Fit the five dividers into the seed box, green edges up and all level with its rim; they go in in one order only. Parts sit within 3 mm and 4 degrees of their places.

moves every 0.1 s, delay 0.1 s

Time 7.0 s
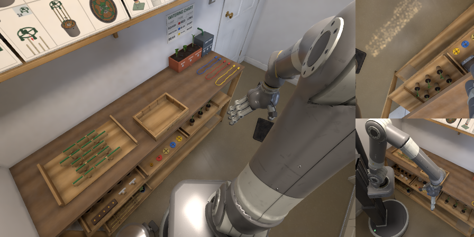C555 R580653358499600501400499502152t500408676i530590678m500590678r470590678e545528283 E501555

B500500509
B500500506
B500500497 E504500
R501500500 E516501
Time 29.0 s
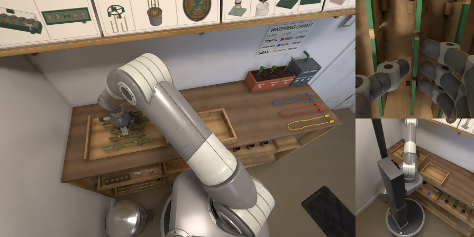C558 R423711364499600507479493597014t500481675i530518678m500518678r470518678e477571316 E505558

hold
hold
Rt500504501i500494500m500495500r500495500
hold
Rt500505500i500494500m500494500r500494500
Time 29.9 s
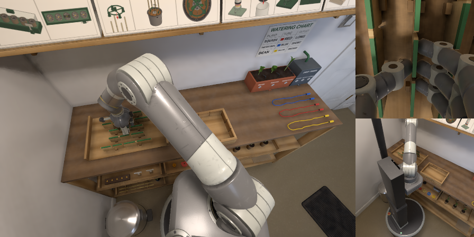C558 R423711364499600507479492597002t500485677i530510679m500510679r470510679e477571316 E505558

Rt500518490i500491495m500492495r500492495
Rt500520489i500489495m500490495r500490495
Rt500520490i500488495m500489496r500489496
hold
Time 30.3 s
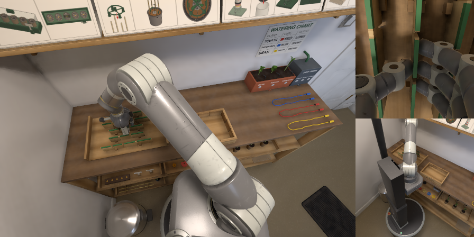C558 R423712364499600507479493598000t500488675i530510678m500510678r470510677e477571316 E505558

hold
R500497500
R499495499
R500493499
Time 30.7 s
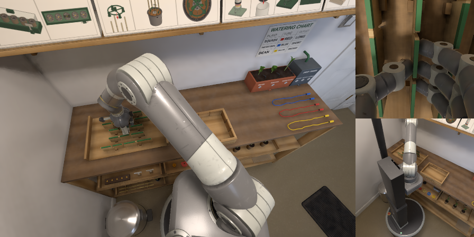C558 R422710364499600507479492598000t500487675i530510678m500510678r470510678e478571316 E505558

R500492500
R500491500
R500491500
R500492499
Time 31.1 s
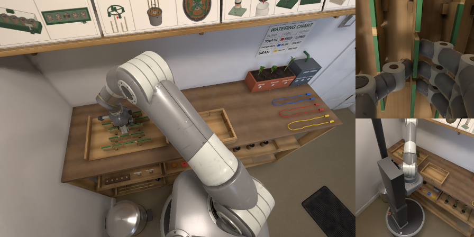C558 R422707364499600508479492597000t500487675i530510678m500510678r470510678e479569315 E505558

R500494499
R500497499
hold
hold
hold
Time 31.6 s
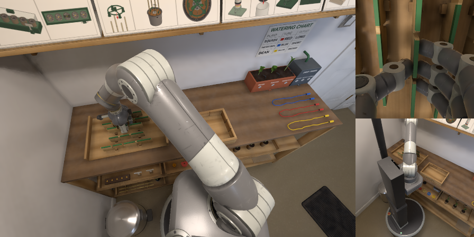C558 R422705363499600507479493597000t500487675i530510678m500510678r470510678e479568314 E505558

R500495500
R501489500
R501483500
R502479500
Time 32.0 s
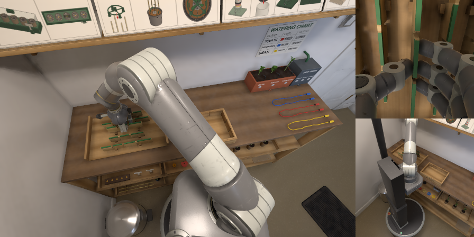C558 R423701363499600508479492597000t500487675i530510678m500510678r470510678e480565313 E505558

R509477500500498500500
R517477501500496500500
R527483502500494500500
R535490504500492500500
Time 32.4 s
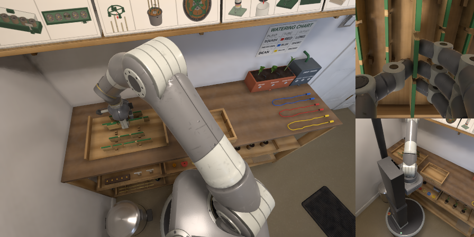C558 R430692364498600508473492596000t500487675i530510678m500510678r470510678e488557311 E505558

R539495504500490500500
R540496502499489499500
R541498500499488499500
R541499501500487500500
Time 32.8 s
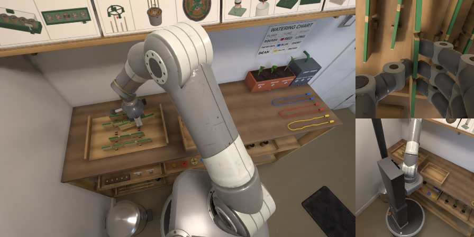C558 R447690365497600507458492590000t500487675i530510678m500510678r470510678e499550313 E505558

R539498501500486500500
R536498500499486499500
R535500500499486499500
R534500501500486500500
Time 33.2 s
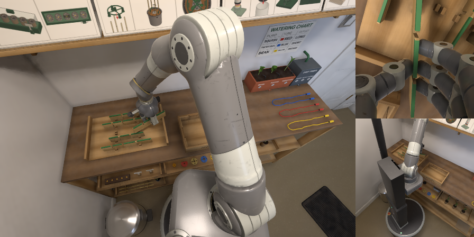C558 R466690365495600507436492577000t500487675i530510678m500510678r470510678e511546313 E505558

R534500501500486500500
R533500500499486500500
R531499501500486500500
R530499502500486499500
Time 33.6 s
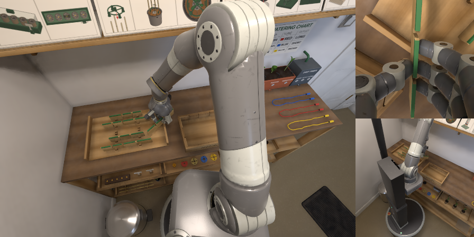C558 R478689366494600506423492563000t500488675i530510678m500510678r470510678e522543314 E505558

R530499501499486499500
R530499502499486500500
R530500503500486500500
R531501504500486500500
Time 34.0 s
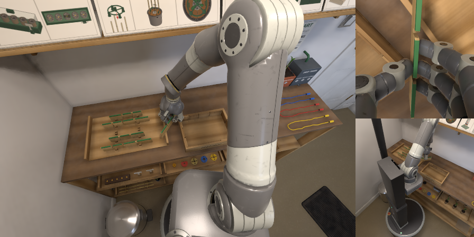C558 R492689367493600504411492544000t500488675i530510678m500510678r470510678e531542315 E505558

R532502502500486500500
R533502501500486500500
R534500500500486500500
R535499499500486500500
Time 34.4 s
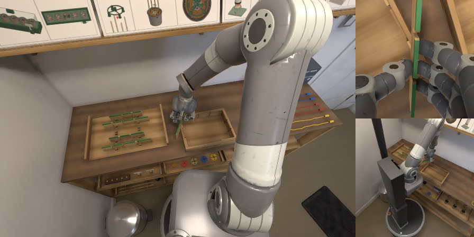C558 R508690367492600503403492521000t500488675i530510678m500510678r470510678e542542314 E505558

R536500501500486499500
R537501503500486499500
R538501502500487500500
R539501501500488500500
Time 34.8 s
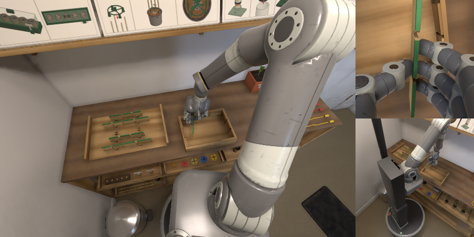C558 R523690368492600501400492502000t500488675i530510678m500510678r470510678e553542313 E505558

R540500500500488500500
R539501500500489500500
R537505501500492499500
R534510501500494499500
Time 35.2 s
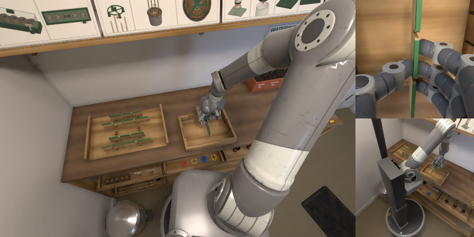C558 R540691368492600500401492486000t500488675i530510678m500510678r470510678e563543311 E505558

R527512501500495500500
R521511501500497500500
R515509501500498499500
R510506501
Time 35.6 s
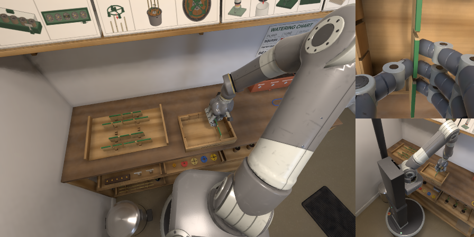C558 R550696369492600500402492480000t500488675i530510678m500510678r470510678e569547313 E505558

R505503501
R501501500500500500500
hold
hold
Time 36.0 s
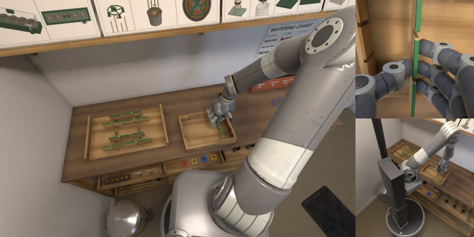C558 R551697369492600500402493480000t500488675i530510678m500510678r470510678e570547313 E505558

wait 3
R500500500500499501500
R499501500499499502500
R499502500499500502500
R499502501500501502500t500518491i500488495m500489495r500489495
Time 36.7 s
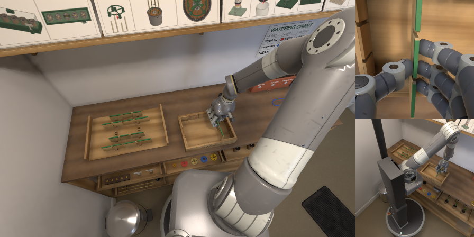C558 R551697369491600499403491479000t500488675i530510678m500510678r470510678e571548314 E505558

R499501501500500502500
R499501500
R500502499499500501500
hold
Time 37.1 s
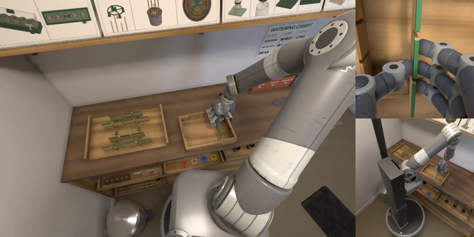C558 R550698369488599498403488479000t500487675i530510678m500510678r470510678e573549314 E505558

hold
hold
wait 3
R500501500
R501502501
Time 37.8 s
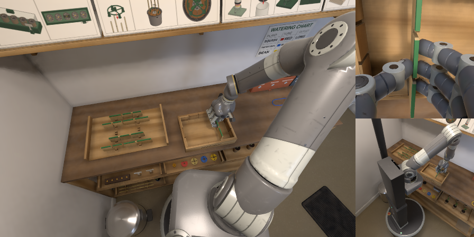C558 R550698369488599498403488479000t500487675i530510678m500510678r470510678e573550314 E505558

R501502502501500500500
R500502501
R500502500
R500503500
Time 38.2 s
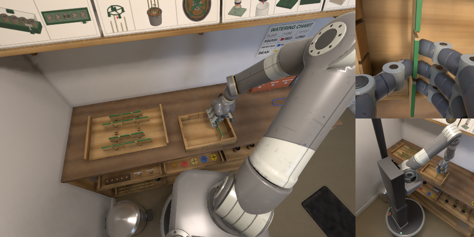C558 R550699369488599499403488479000t500487675i530510678m500510678r470510678e573550315 E505558

R500503500
R500502500
R500502500
R500502500
